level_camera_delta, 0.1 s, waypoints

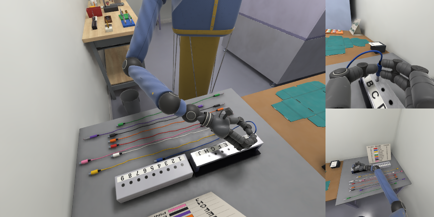R 332 523 313, 92 26 -29, -27 -9 -96, 5, tips 0 -15 159, 15 12 159, -15 12 161. Base. Camera 652, -4 73 68, 100 5 0

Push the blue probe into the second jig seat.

R500503500500500500495t500506496i500497499m500493496 B500500500
